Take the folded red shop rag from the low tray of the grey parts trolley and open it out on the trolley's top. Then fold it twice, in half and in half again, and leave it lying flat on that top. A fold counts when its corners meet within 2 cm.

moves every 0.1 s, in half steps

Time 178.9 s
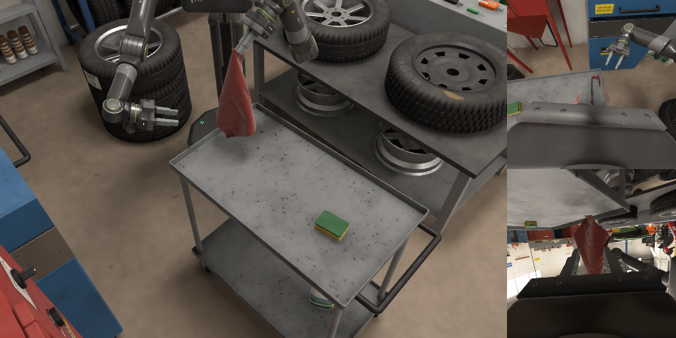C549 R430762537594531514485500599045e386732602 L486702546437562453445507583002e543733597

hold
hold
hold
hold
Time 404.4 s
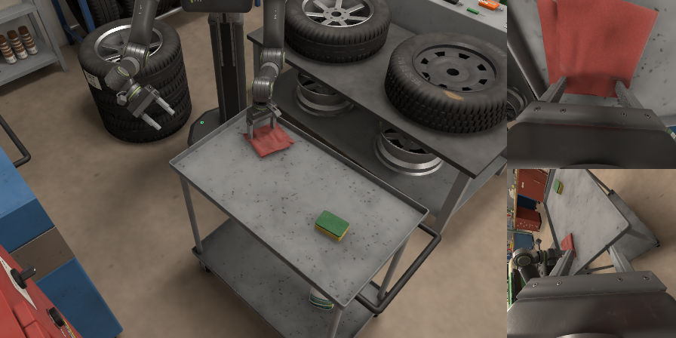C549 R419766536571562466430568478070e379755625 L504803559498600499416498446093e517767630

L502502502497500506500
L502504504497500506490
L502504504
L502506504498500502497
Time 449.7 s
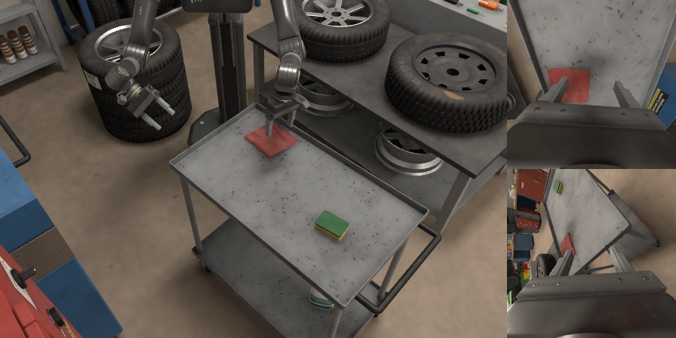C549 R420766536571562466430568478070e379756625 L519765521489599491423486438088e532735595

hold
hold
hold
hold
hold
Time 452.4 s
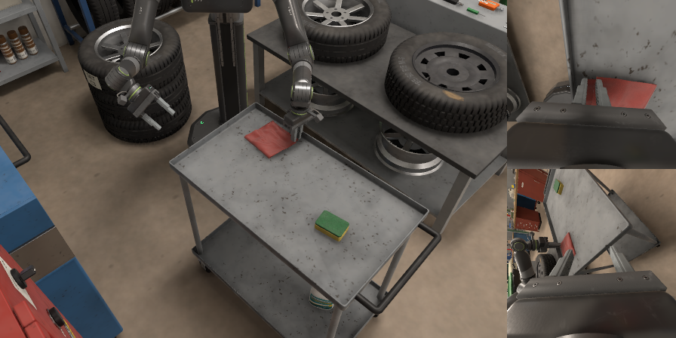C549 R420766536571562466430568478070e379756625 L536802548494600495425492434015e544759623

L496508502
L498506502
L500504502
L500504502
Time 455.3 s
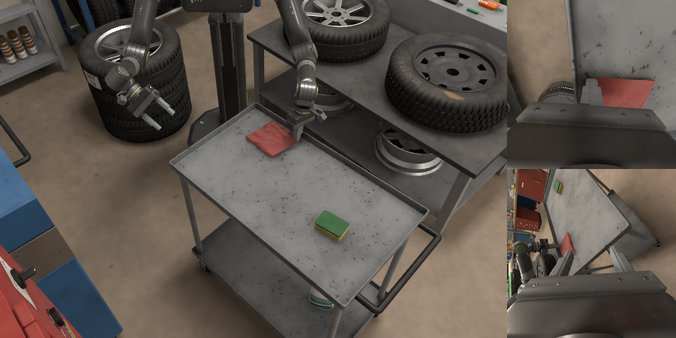C549 R420766536571562466430568478070e379755625 L537804549487598488426483435000e548760628

hold
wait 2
L500496502
L500488502
L500478502
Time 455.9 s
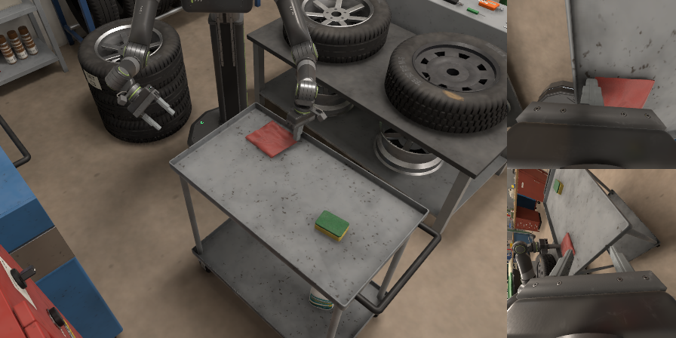C549 R420766536571562466430568478070e379756625 L537803549487599489426483435000e548760627

L498470502
L498466500
L498464496
L492460483502502498500
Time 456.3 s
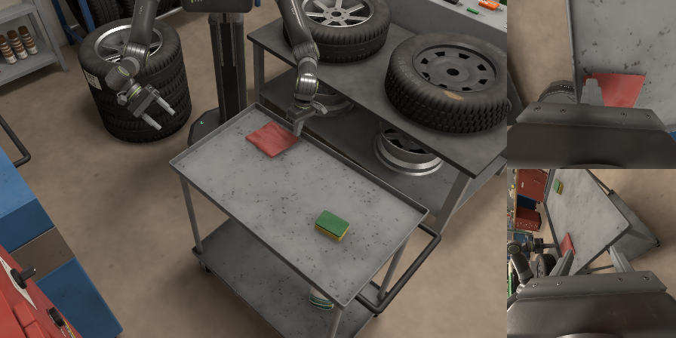C549 R420766536571562466430568478070e379756625 L537797548487599489426483435000e550758626

L484456468504502496540
L479454456504504496540
L479454452505504493540
L479454452505504493540
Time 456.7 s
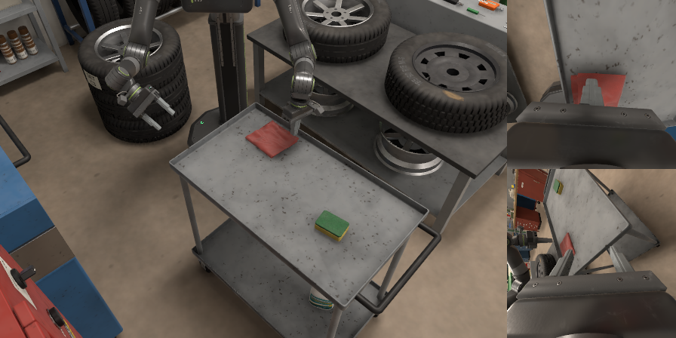C549 R420766536571562466430568478070e379756625 L533787539491599492424488436000e544752614

L481456454503504494540
L484462464504502496540
L487470471504502496540
L492484485502502498540
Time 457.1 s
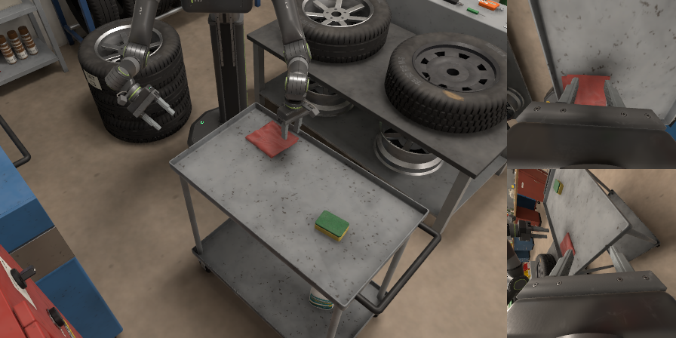C549 R419766536571562466430568478070e379756625 L529779530494600495422492438048e538743603

L498494498500500500535
L500498504498500500500
hold
L500498502
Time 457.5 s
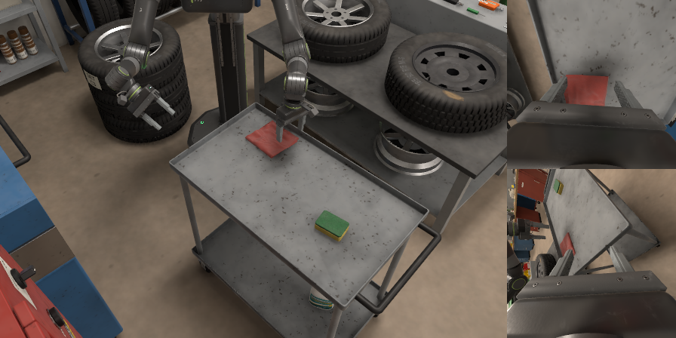C549 R420766536571562466430568478070e379756625 L529778529494600495422493438091e538743603

L498500504500500500460
L490510515500498498460
L481522530502498498460
L473532545504496498500
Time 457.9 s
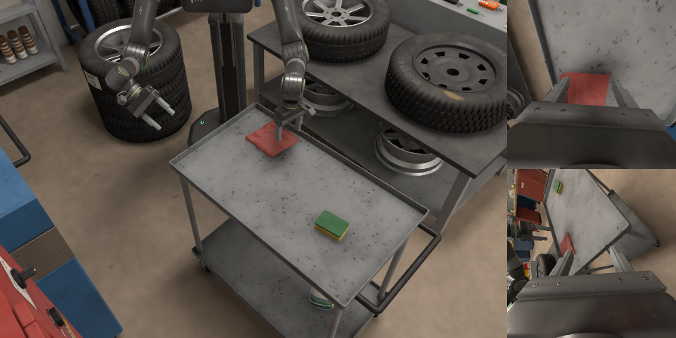C549 R419766536571562466430568478070e379756625 L527781532495600496422494437075e536746605

L468540554504496496465
L464544558504496496500
L464544556504496496500
L469542550504496498500
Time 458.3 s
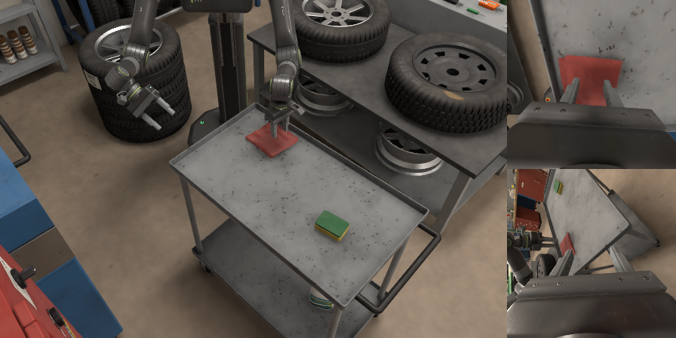C549 R419766536571562466430568478070e379756625 L519790544499600498424498435040e530756615

L475542543504498498500
L485536526
L495528509
L500522502
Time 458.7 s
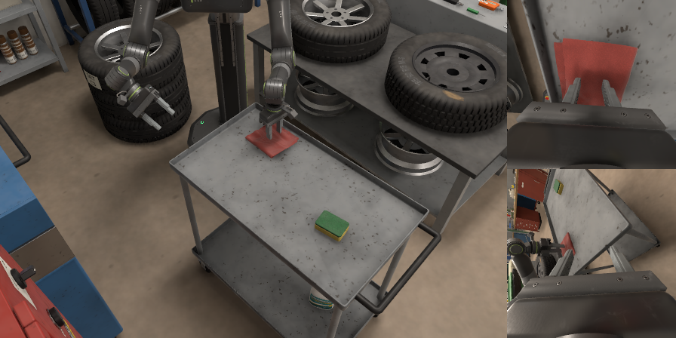C549 R419766536571562466430568478070e379756625 L516798550500600500425500434040e526761620

L500518502
L500508502
hold
hold
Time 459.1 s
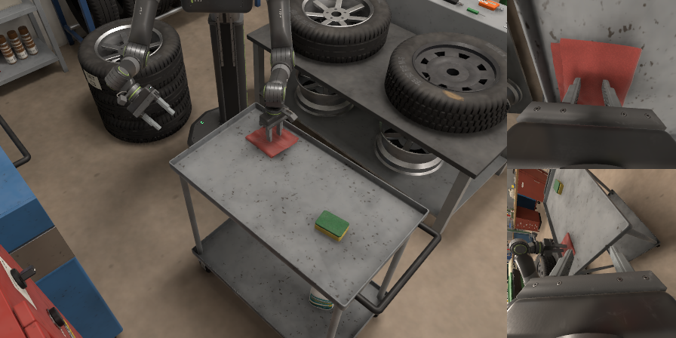C549 R419766536571562466430568478070e379756625 L516801550500600500425500434040e526761621

L500502502
L500510502500498500500
L500512502
L500508502
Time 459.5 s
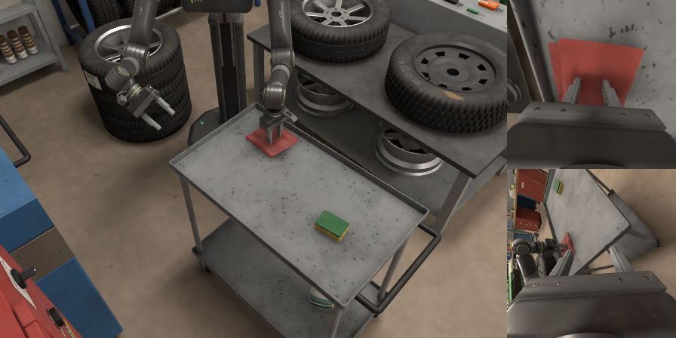C549 R419766536571562466430568478070e379756625 L516803550500600500425500433040e526762621

hold
L500502504
L500504502
L500504502
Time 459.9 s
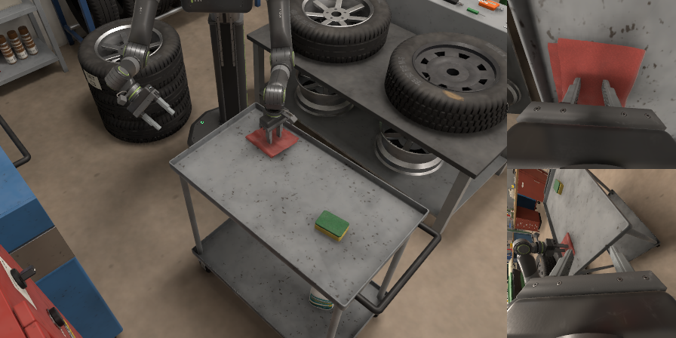C549 R419766536571562466430568478070e379756625 L516804550500600500425500433040e526762621

hold
L498502500
L494504497
L491504493
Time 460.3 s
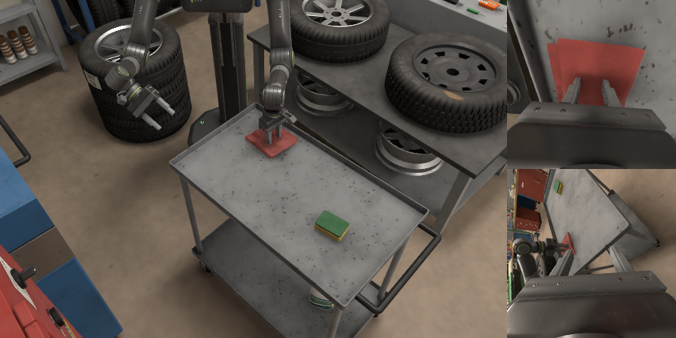C549 R419766536571562466430568478070e379755625 L515804549500600500425500433040e525761621

L489502493
L487502491
L487502491
L487502491
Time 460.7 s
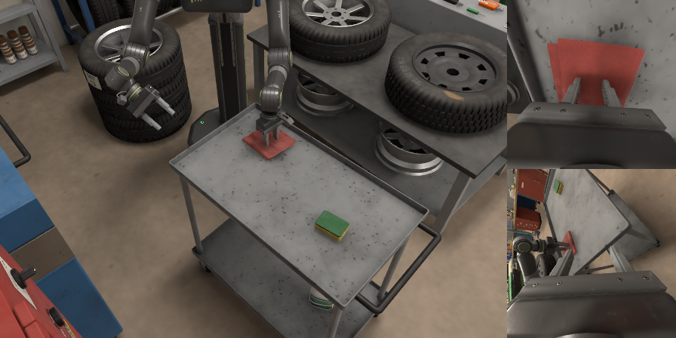C549 R419766536571562466430568478070e379755625 L512804547500600500425500433040e523760619

L487502491
L487502491
L489502491
L491502493
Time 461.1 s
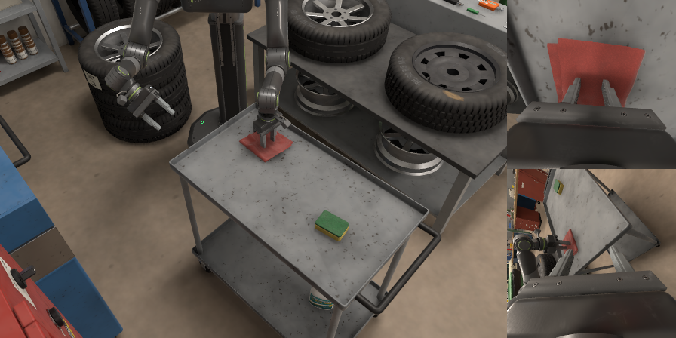C549 R419766536571562466430568478070e379755625 L509804544500600500425500433040e521758616

L491502495
L494502497
L496502500
hold
hold
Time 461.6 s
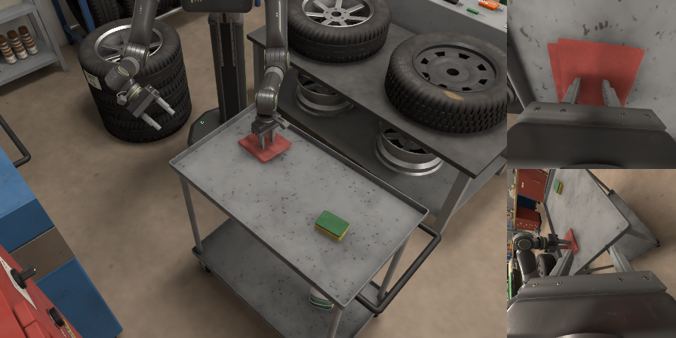C549 R419766536571562466430568478070e379756625 L508804543500600500425500433040e520758615

L500496502
L500486502500500500490
L500478502500500500490
L502474502498500502490
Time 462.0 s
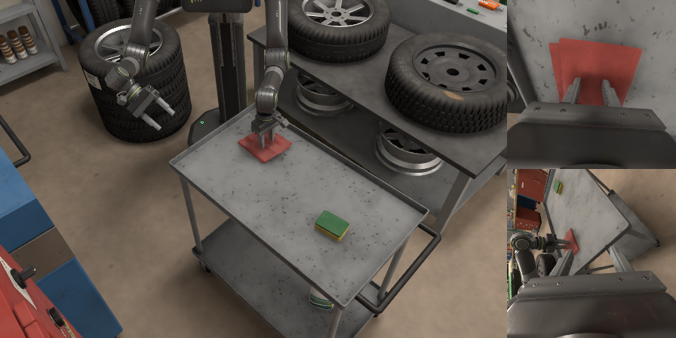C549 R419766536571562466430568478070e379756625 L508802543500600500425500434040e520757615

L518478502
L536486502496500504500
L544494499495500507479
L546498501495500507500
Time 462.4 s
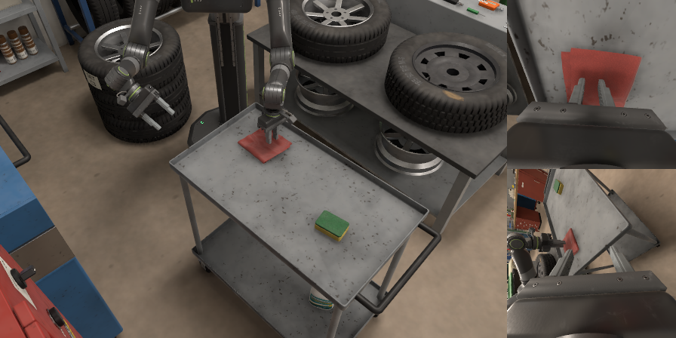C549 R419766536571562466430568478070e379756625 L515798543497600497425496434018e527758616

L546498501495500507500
L544498499495500507500
L544500499495500507500
L542500501494500505500
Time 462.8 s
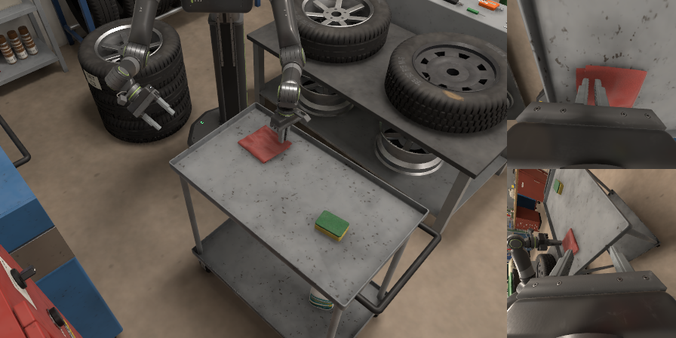C549 R419766536571562466430568478070e379756625 L525799542492599493426490434011e536757618

L530506501496500504500
L516512502498500502500
L506512501498500500500
L500510502
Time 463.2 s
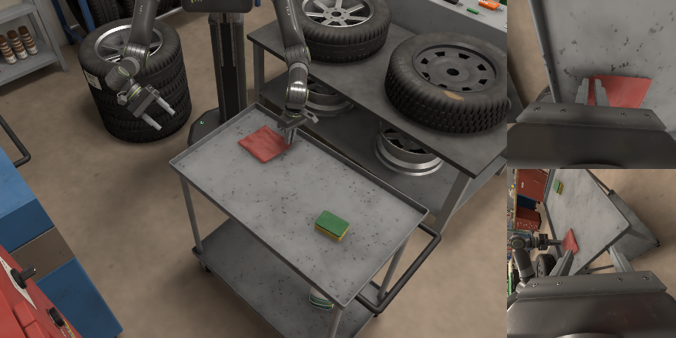C549 R420766536571562466430568478070e379756625 L529801542490599491426487434011e540757619

hold
L500500502
L500498502
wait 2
L500502504
